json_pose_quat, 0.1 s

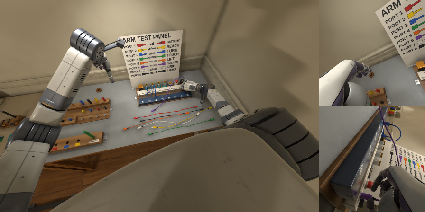R 591 -523 57, 83 -29 -47, 36 93 7, 8, tips 17 30 108, 19 62 109, 7 44 64, -9 42 58, -22 42 52. L 625 -13 356, 0 0 -100, -100 0 0, 96, tips 15 12 123, 21 -106 124, 4 -106 125, -13 -107 122, -28 -104 102. Base. Camera 111 -33 741, 48 -25 -84, -46 -89 0
{"right": {"position": [0.591, -0.523, 0.057], "rotation": [0.509, 0.174, 0.840, -0.066], "gripper": 0.008, "thumb": [0.017, 0.030, 0.108], "index": [0.019, 0.062, 0.109], "middle": [0.007, 0.044, 0.064], "ring": [-0.009, 0.042, 0.058], "little": [-0.022, 0.042, 0.052]}, "left": {"position": [0.625, -0.013, 0.356], "rotation": [0.000, 0.707, -0.707, 0.000], "gripper": 0.096, "thumb": [0.015, 0.012, 0.123], "index": [0.021, -0.106, 0.124], "middle": [0.004, -0.106, 0.125], "ring": [-0.013, -0.107, 0.122], "little": [-0.028, -0.104, 0.102]}, "base": [0.000, 0.000, 0.000]}

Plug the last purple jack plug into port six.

{"right": {"position": [0.571, -0.519, 0.076], "rotation": [0.505, 0.182, 0.841, -0.069], "gripper": 0.012, "thumb": [0.018, 0.028, 0.107], "index": [0.018, 0.066, 0.108], "middle": [0.007, 0.043, 0.071], "ring": [-0.010, 0.042, 0.062], "little": [-0.022, 0.041, 0.056]}}
